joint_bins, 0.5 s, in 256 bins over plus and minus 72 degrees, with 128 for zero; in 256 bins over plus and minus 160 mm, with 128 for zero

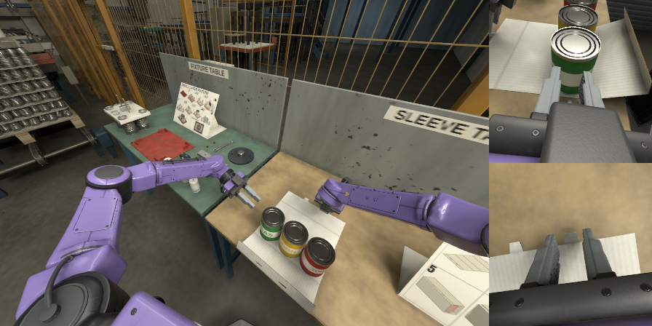R joints 110 13 42 82 71 56 76, 642 -132 880, 45 -15 -88, -32 -95 0, 32. L joints 86 54 72 84 9 -83 -87, 495 143 955, -26 -90 -35, -95 30 -8, 26. Torso joints 756. Base. Camera 129 32 1481, 70 29 -66, 38 -92 0

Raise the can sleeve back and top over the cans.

128 128 128 127 128 128 128 86 118 98 135 82 166 95 163 109 128 128 128 128
